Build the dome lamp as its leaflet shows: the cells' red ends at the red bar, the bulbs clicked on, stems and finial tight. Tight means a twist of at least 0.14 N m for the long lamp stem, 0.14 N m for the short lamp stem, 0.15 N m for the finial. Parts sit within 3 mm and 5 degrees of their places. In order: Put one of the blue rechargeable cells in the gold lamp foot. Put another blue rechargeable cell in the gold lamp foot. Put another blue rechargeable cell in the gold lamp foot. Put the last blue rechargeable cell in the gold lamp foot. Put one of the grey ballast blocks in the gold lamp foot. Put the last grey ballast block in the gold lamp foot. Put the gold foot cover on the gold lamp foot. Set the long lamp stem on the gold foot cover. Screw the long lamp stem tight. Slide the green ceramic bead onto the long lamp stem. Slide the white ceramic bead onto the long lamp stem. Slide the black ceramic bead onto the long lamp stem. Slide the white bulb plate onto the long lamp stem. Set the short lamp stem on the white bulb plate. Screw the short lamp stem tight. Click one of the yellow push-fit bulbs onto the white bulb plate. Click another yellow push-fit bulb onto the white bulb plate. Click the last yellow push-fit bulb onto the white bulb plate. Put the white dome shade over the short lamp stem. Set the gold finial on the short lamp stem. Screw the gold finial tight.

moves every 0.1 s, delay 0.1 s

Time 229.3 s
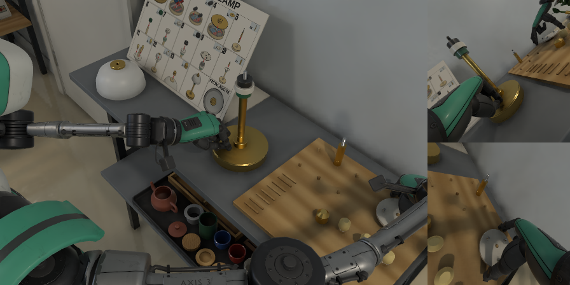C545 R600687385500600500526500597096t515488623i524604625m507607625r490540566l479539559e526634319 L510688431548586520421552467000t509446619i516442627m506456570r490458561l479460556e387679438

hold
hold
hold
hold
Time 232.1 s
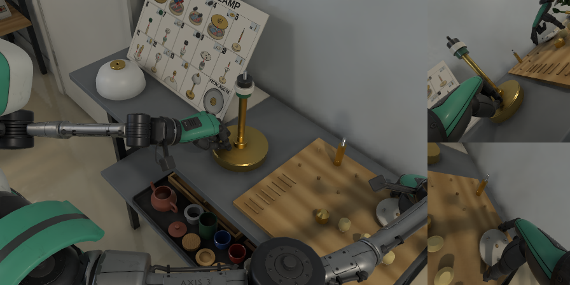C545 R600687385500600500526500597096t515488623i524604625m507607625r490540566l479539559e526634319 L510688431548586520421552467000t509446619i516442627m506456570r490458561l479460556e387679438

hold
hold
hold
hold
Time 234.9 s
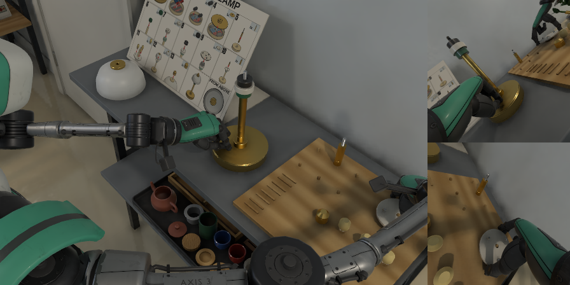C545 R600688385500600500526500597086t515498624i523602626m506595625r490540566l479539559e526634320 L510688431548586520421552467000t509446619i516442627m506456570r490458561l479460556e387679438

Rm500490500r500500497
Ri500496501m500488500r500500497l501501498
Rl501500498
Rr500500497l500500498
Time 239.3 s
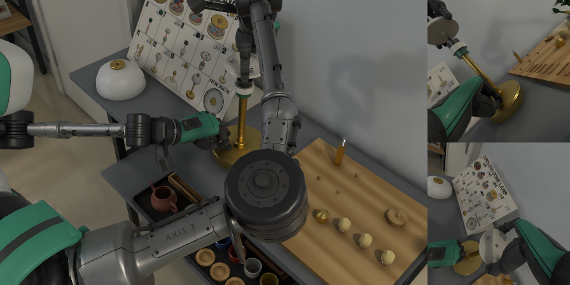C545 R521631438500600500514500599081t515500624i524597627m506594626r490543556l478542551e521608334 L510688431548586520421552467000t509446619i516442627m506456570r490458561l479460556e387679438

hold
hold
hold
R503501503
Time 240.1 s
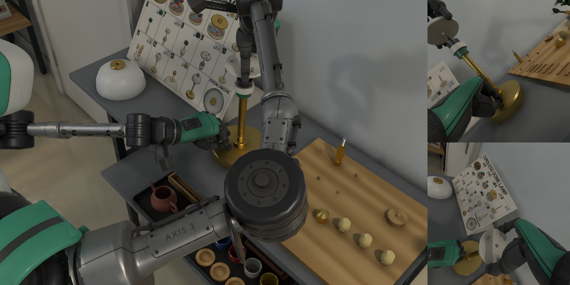C545 R521631438500600500514500599081t515500624i524597627m506594626r490543556l478542551e520607334 L510688431548586520421552467000t509446619i516442627m506456570r490458561l479460556e387679438

hold
R502503501
R502504500
R502506500t501514501i498497500
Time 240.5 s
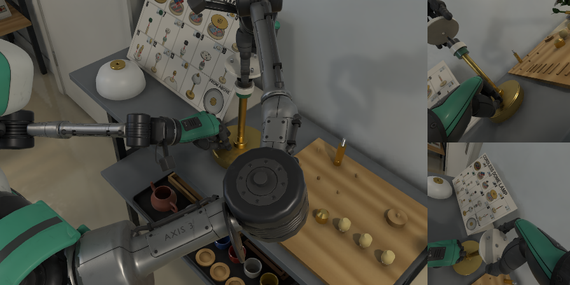C545 R521631438500600500514500599081t515500624i524597627m506594626r490543556l478542551e520607334 L510688432548586520421552467000t509446619i516442627m506456570r490458561l479460556e387679438

R503507501
R503508502
R502508503
R502508503
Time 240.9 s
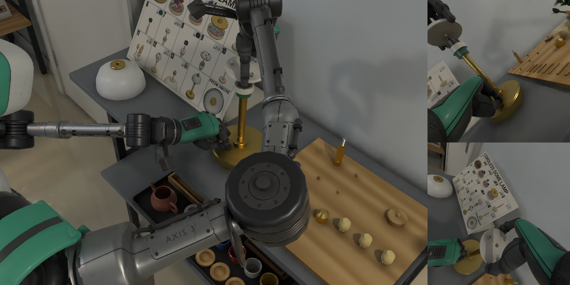C545 R521634437500600500514500599081t516500625i522597627m506594626r490543556l478542551e521608333 L510688431548586520421552467000t509446619i516442627m506456570r490458561l479460556e387679438

R502507502t499515501i500498501m501489499
R503507502
R503507502
R503508502
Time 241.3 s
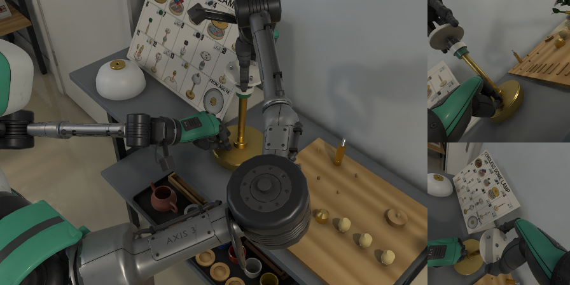C545 R521636437500600500514500599082t516500625i523598627m507594625r490543556l478542551e521609333 L510688431548586520421552467000t509446619i516442627m506456570r490458561l479460556e387679438

R502508502
R502508502
R503506502
Rt498514501i500497501
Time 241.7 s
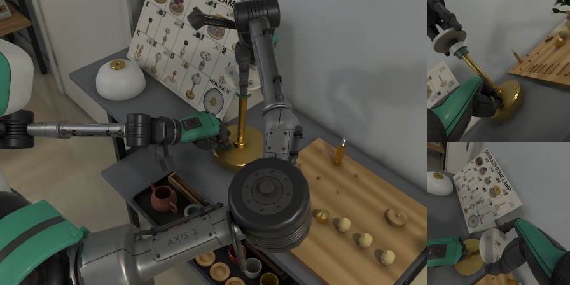C545 R521638437500600500514500599082t516500625i523598627m507594625r490543556l478542551e522610332 L510688431548586520421552467000t509446619i516442627m506456570r490458561l479460556e387679438

hold
hold
hold
R503502502499499500500t499510501i500498500m500493500
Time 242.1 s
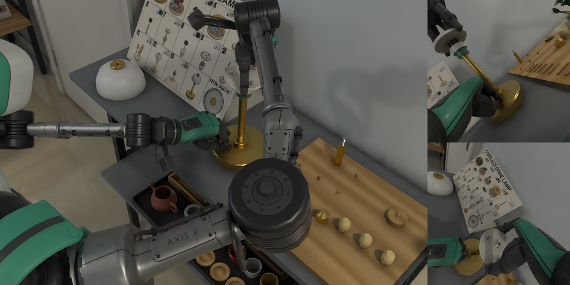C545 R521638437500600500514500599082t515499625i523597627m507594625r490543556l478542551e522610332 L510688431548586520421552467000t509446619i516442627m506456570r490458561l479460556e387679438

Rt500502500i500499500m500498500
R503502502500498500500t500499500i500501500m500501500
R503501501t500499500i500502499m500502500
R503494501t500499500m500503500
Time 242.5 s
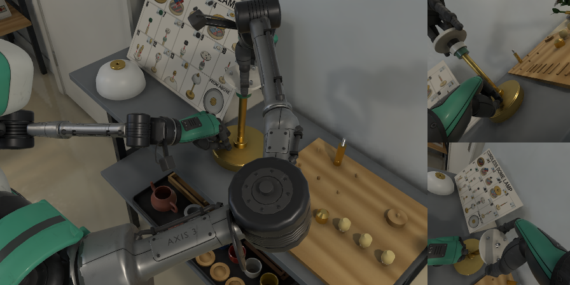C545 R521638437500600500512500599085t515497624i523598627m507595625r490543556l478542551e522610332 L510688431548586520421552467000t509446619i516442627m506456570r490458561l479460556e387679438

R502486502500501500500t500498500m500503500
R502482502500502500500t500496500m500504500
R502484502t500495500i500505499m500505500r500499502l500499501
R502491503t500496500i500508498m500505500l500499503
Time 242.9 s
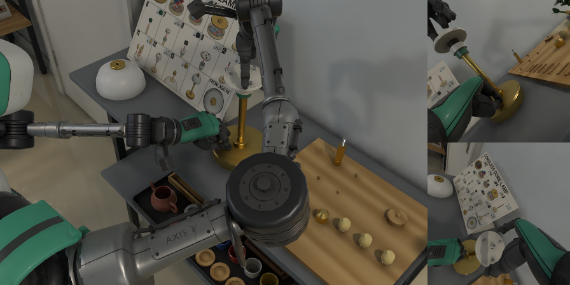C545 R521631437500600500513500599090t515493624i523595627m507600625r490543556l478542551e521607333 L510688431548586520421552467000t509446619i516442627m506456570r490458561l479460556e387679438

Ri500509498r500498506l501497504
Rr500499504l501498505
Ri500502499l500499502
R503502502t500503500i501499500m499498500r500500505l500500505
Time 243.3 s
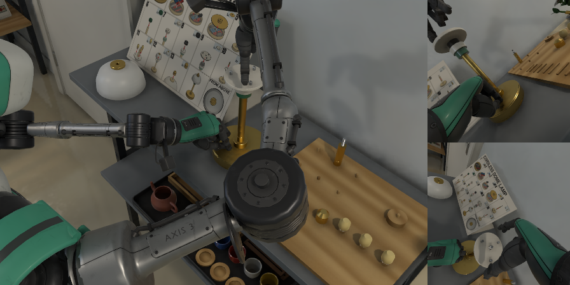C545 R521630437500600500513500599096t515491624i523602626m507603625r490541561l478539556e520607334 L510688431548586520421552467000t509446619i516442627m506456570r490458561l479460556e387679438

R506502501t500509501i501494500m499492500
R511501500t500513500i501493499m500488500
R518502499t500512500i500494499m500488500l501500501
R525505497t500510500i500492499m500488500e501500496
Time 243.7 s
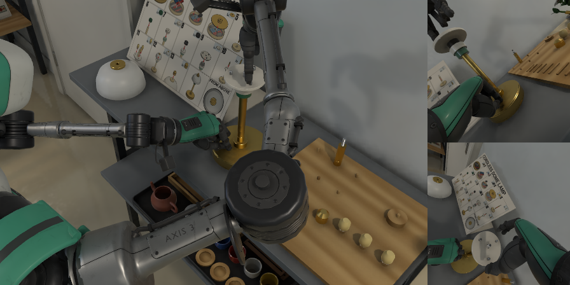C545 R525630436500600500513500599074t515504625i524593626m506592625r490541566l478539560e521608333 L510688432548586520421552467000t509446619i516442627m506456570r490458561l479460556e387679438

R531510495t500511500i500489500m500488500
R536514495499499500500t500512500i500489500m500488500
R537520495t500510500i500489500m500488500
R536525494500499501500t500508500i500489500m500495500
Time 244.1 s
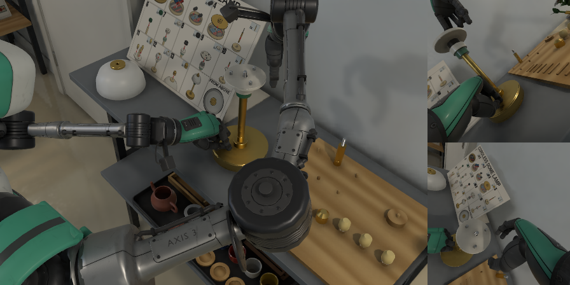C545 R536634434500600500512500599051t515515625i524582626m506579625r490541566l479539560e522609332 L510688432548586520421552467000t509446619i516442627m506456570r490458561l479460556e387679438

R536526494500499500500t500502500i500495500m500495500
R535527495500499500500t500503500i500495500
R535528495500499500500t500501499
R535528494t500507499i500495499m500495499r500500498l500500498e502510502
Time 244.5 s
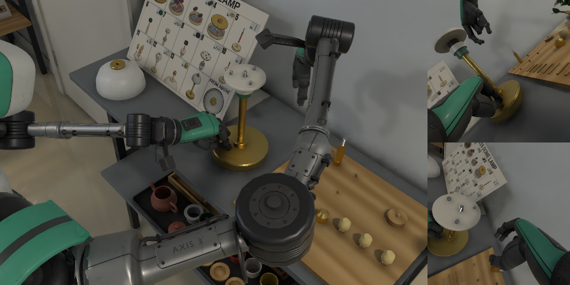C545 R551645431500600500511500599039t515520625i524574626m506573625r490541566l479539560e523616331 L510688431548586520421552467000t509446619i516442627m506456570r490458561l479460556e387679438

R535528494500499500500t500501500i500499500m500499500r500499500l500499500e501510504
R534527495l500500501e500510507
R534529495m500502500r500500501l500500501
R533526496500499500500
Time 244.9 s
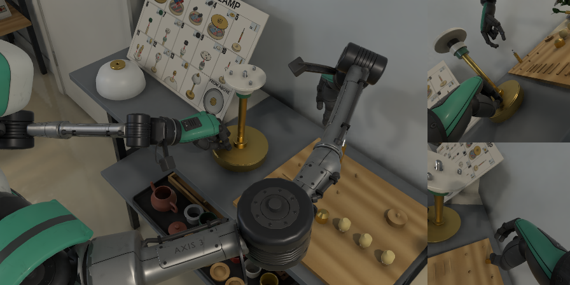C545 R567657427500600500510500600035t515522624i524572626m506572625r490540566l479539560e524622334 L510688431548586520421552467000t509446619i516442627m506456570r490458561l479460556e387679438

R528524496
R522520497
R516514499
R510509501
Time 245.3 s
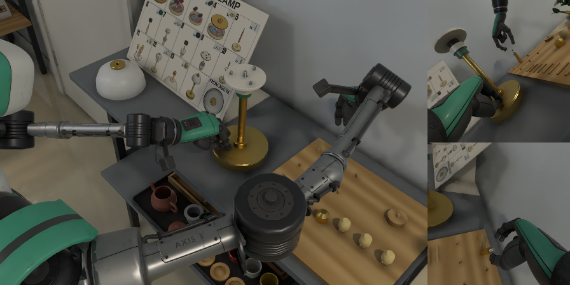C545 R576665425500600500509500600036t515521625i524572626m506572625r490540566l478539560e523625339 L510688431548586520421552467000t509446619i516442627m506456570r490458561l479460556e387679438

R506506501
hold
hold
hold
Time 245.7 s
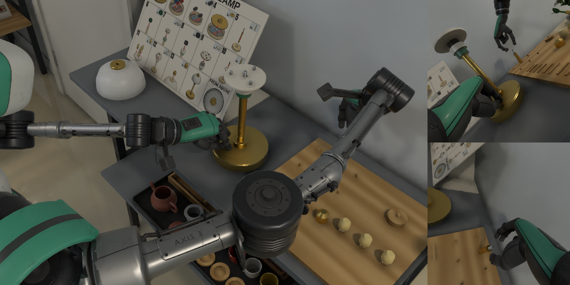C545 R577666425500600500509500600036t515521625i524572626m506572625r490540566l478539560e522626341 L510688431548586520421552467000t509446619i516442627m506456570r490458561l479460556e387679438

hold
R502503502
hold
hold
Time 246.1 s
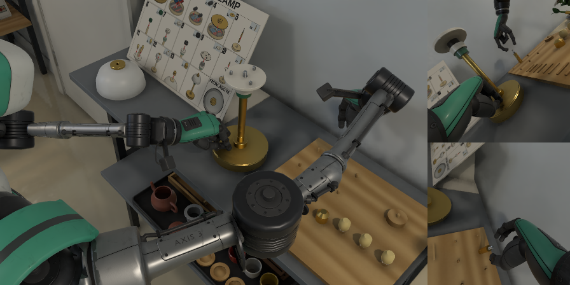C545 R577666425500600500509500600036t515521625i524572626m506572625r490540566l478539560e522626341 L510688431548586520421552467000t509446619i516442627m506456570r490458561l479460556e387679438

hold
R502506502t500506500i500494500m500496500
R502510502499499500500
R502516502i500494500m500496500
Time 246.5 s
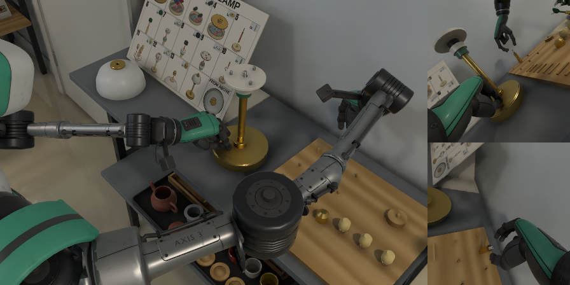C545 R577668425500600500508500600028t515525625i524568626m506569625r490540566l478539560e522627341 L510688431548586520421552467000t509446619i516442627m506456570r490458561l479460556e387679438

R502522502t500505500i500494500m500496500
R502525501t500505500i500494500m500496500
R502524501i500494500m500496500
R502519502t500504500i500494500m500495500
